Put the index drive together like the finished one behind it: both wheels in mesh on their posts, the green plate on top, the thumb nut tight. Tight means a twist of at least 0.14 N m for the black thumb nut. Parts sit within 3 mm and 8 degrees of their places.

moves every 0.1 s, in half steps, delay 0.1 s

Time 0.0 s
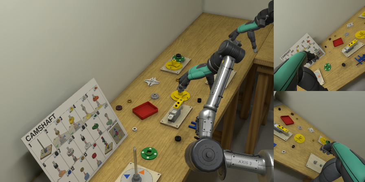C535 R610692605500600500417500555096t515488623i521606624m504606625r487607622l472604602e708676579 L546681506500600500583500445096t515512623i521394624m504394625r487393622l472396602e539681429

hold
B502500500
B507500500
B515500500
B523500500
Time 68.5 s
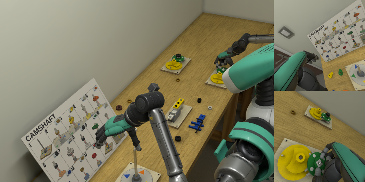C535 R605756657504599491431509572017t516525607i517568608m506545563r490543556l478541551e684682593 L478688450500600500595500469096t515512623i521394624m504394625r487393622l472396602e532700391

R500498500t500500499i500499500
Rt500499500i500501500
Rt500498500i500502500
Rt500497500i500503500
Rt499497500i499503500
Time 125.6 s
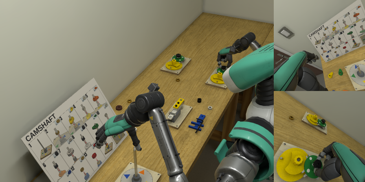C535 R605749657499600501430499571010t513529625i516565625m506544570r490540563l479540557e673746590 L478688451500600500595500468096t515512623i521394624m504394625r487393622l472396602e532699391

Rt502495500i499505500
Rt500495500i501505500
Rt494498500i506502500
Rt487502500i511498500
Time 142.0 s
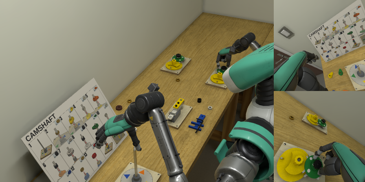C535 R605749657500600501430499571003t499534625i530559625m506544570r490540563l479540557e673746590 L478688450500600500595500468096t515512623i521394624m504394625r487393622l472396602e532699391

R500500500t510506500i495493498
hold
Ri495495498
Rt509505499i494495498
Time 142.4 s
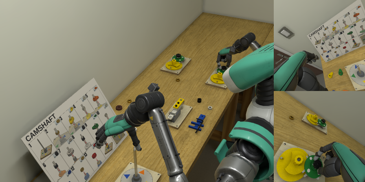C535 R605749657499600501430499571003t501533625i528560625m506544570r490540563l479540557e673746590 L478688450500600500595500468096t515512623i521394624m504394625r487393622l472396602e532699391

Rt511506499i494495498
Rt512506498i494494498
Rt512507498i494494498
Rt511509497i494493497
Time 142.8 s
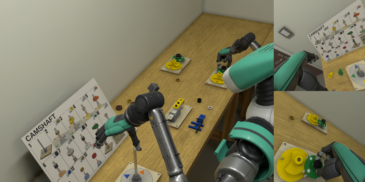C535 R605749657499600501430499571010t508529625i521563625m506544570r490540563l479540557e673746590 L478688451500600500595500469096t515512623i521394624m504394625r487393622l472396602e532699391

Rt510510497
Rt505500500i497501500
Rt503497500i498504500
Rt502496500i499505500
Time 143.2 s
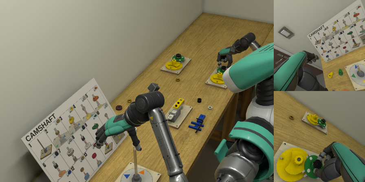C535 R605749657499600501430499571014t513526625i515566625m506544570r490540563l479540557e673746590 L478688451500600500595500468096t515512623i521394624m504394625r487393622l472396602e532699391

Rt498497500i502504500
Rt491500500i508500500
Rt486505500i514496500
Rt486508500i514493500
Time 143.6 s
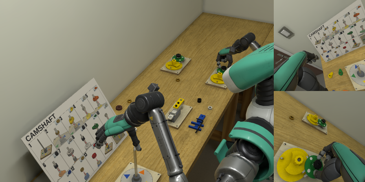C535 R605749657500600501430499571016t506525625i523568625m506544570r490540563l479540557e673746590 L478688450500600500595500468096t515512623i521394624m504394625r487393622l472396602e532699391

Rt492509500i508492500
Rt500509500i500491499
Rt507511499i495490498
Rt509510499i494490497
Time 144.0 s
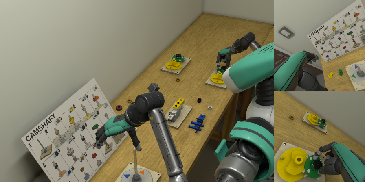C535 R605749657500600501430499571002t499534625i530559625m506544570r490540563l479540557e673746590 L478688450500600500595500468096t515512623i521394624m504394625r487393622l472396602e532699391

Rt509506500i495494498
Rt509505500
Rt510505499i495495498
Rt511506498i494495497
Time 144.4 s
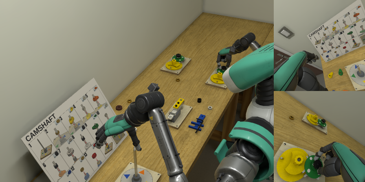C535 R605749657499600501430499571004t502533625i527560625m506544570r490540563l479540557e673746590 L478688450500600500595500468096t515512623i521394624m504394625r487393622l472396602e532699391

Rt511506498i493495497
Rt512507498i494494497
Rt512508498i494493498
Rt512509498i495493498
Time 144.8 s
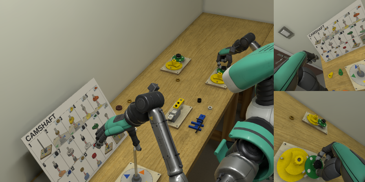C535 R605750657499600501430499571009t507529624i520563625m506544570r490540563l479540557e673746590 L478688450500600500595500469096t515512623i521394624m504394625r487393622l472396602e532699391

hold
Rt507498500i497503500
Rt506495500i498506500
Rt503496500i500505500
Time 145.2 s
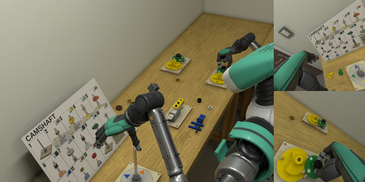C535 R605749657499600501430499571015t513526625i515567625m506544570r490540563l479540557e673746590 L478688450500600500595500468096t515512623i521394624m504394625r487393622l472396602e532699391

Rt495499500i506502500
Rt488503500i512498500
Rt485507500i514494500
Rt489508500i510492500
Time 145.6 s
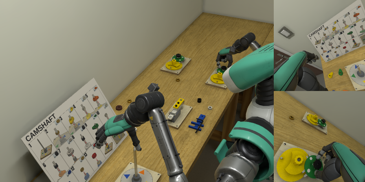C535 R605749657500600501430499571014t502527625i527567625m506544570r490540563l479540557e673746590 L478688450500600500595500468096t515512623i521394624m504394625r487393622l472396602e532699391

Rt497509499i503492499
Rt505510499i497490498
Rt509511499i495490497
Rt509505500i496493498
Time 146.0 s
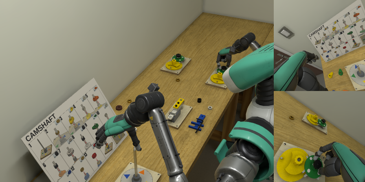C535 R605749657500600501430499571000t500536624i529558625m506544570r490540563l479540557e673746590 L478688450500600500595500468096t515512623i521394624m504394625r487393622l472396602e532699391

Ri495495498
Rt508503500
Rt509503499i494495498
Rt511503499i494495498
